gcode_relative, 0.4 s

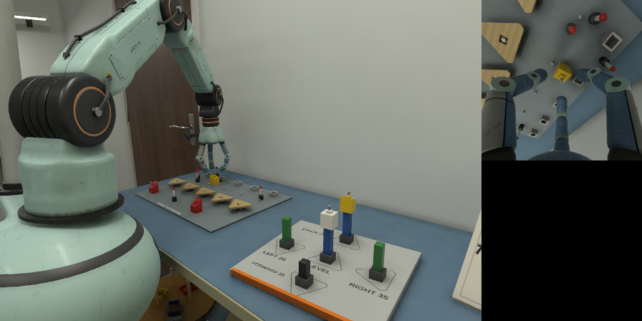R 508 277 69, 0 0 -100, 100 2 0, 48, tips 0 -32 147, 27 16 147, -28 16 146. Base. Camera -153 -591 348, 66 72 -23, 73 -68 -4

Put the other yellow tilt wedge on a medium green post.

G91 G1 X1.3 Y-0.9 Z-28.8 A0.0 B-0.4 C0.6 S48.0
